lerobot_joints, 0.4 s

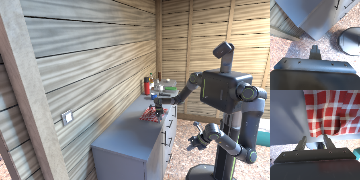R joints 1 36 109 42 -110 58, 375 -380 27, -7 6 -100, -71 -71 0, 60. L joints 20 18 116 50 -108 -66, 498 175 160, 25 -49 -83, -96 1 -29, 0. Torso joints 802. Camera 1047 769 830, -33 -88 -34, -93 37 -6
{"right_j1.pos": 1.1, "right_j2.pos": 35.5, "right_j3.pos": 109.5, "right_j4.pos": 41.6, "right_j5.pos": -109.5, "right_j6.pos": 58.4, "right_grip.pos": 54, "left_j1.pos": 20.4, "left_j2.pos": 17.6, "left_j3.pos": 115.7, "left_j4.pos": 49.6, "left_j5.pos": -107.5, "left_j6.pos": -65.6, "left_grip.pos": 0, "t1.pos": 801.7}

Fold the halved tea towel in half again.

{"right_j1.pos": -0.4, "right_j2.pos": 47.3, "right_j3.pos": 111.1, "right_j4.pos": 53.0, "right_j5.pos": -104.9, "right_j6.pos": 63.4, "right_grip.pos": 54, "left_j1.pos": 20.4, "left_j2.pos": 17.6, "left_j3.pos": 115.8, "left_j4.pos": 49.6, "left_j5.pos": -107.6, "left_j6.pos": -65.5, "left_grip.pos": 0, "t1.pos": 801.8}
